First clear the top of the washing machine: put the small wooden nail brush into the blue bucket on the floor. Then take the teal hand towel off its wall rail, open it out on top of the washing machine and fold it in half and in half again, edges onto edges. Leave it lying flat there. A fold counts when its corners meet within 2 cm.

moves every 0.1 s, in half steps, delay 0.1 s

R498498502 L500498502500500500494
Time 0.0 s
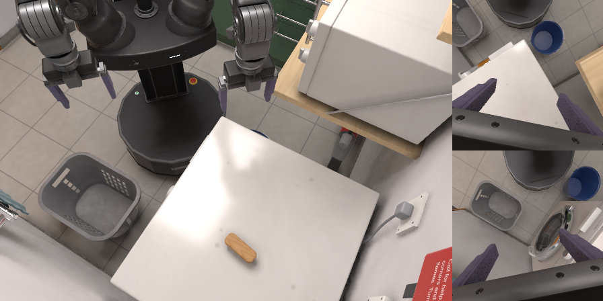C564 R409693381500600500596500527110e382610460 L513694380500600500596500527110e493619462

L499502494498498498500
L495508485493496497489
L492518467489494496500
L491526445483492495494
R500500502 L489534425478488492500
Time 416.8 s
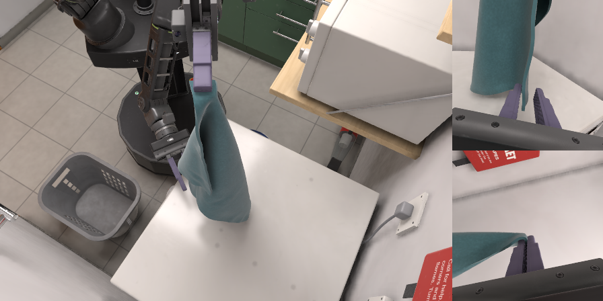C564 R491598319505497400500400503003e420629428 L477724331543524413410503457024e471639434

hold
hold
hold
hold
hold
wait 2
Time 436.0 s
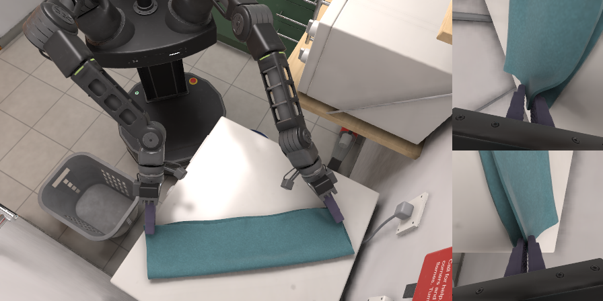C564 R448739304493568427509428431010e397650402 L580739314552561440491573568016e517671431

R498498502
R499496506 L493494505
R499494508 L490492510
R500488514 L485488519e490464502
R499484520 L480486526e484452503
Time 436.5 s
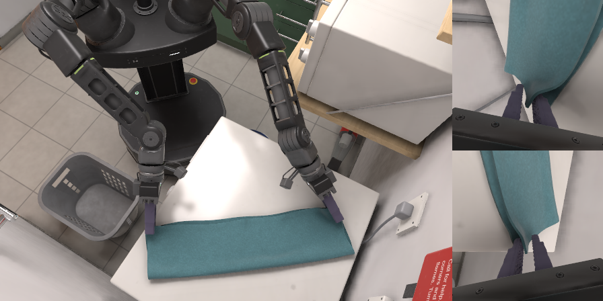C564 R448739305493568427508428431018e397650402 L579738314552561440491573568018e517669431

R500482522 L476480526
R502482524 L476480528
R503474528 L475476531
R502466534 L471468533
R502460538 L470462536
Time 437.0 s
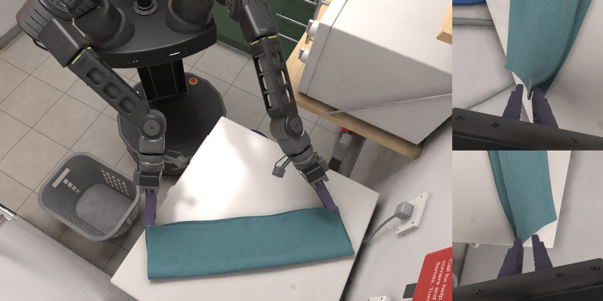C564 R449734311493568427509428431018e395644405 L573733321552561440491573567018e511653433

R502460538 L471462533
R501468530 L478470526
R501480520 L485480517
R500490510 L491492510
hold
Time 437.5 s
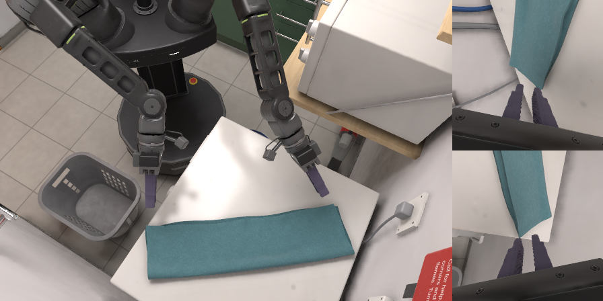C564 R450725319493568427509428431018e393637410 L567725328552561440491573567018e507641439

hold
hold
L498498502
hold
L500496500
hold
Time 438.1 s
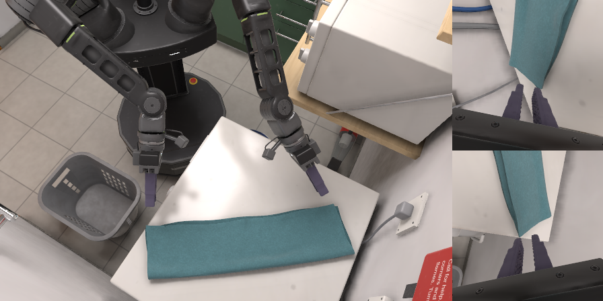C564 R450724319493568427508428431018e393636410 L567725329552561441491573568018e507640439

hold
hold
L498500500496494503503
L498500500490488510506
L498500500483480517500
